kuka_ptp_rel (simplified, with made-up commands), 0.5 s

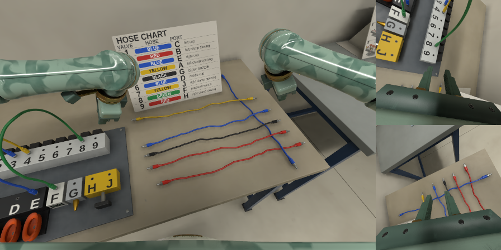R joints 77 40 -77 96 96 -132 2, 539 -297 194, 26 -44 -86, -96 -15 -22, 31. L joints 87 37 -96 108 119 -142 55, 453 258 181, 13 53 -84, 91 27 30, 29. Torso joints 414. Base. Head 0 53. Camera 116 0 582, 60 0 -80, 0 -100 0

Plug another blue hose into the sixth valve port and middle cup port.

R: PTP_REL {A1 -4.74, A2 -10.38, A3 -4.33, A4 -24.11, A5 -24.70, A6 17.27, A7 -31.03}
L: PTP_REL {A1 -2.16, A2 -25.89, A3 -11.81, A4 -32.04, A5 14.99, A6 0.20, A7 -3.77}
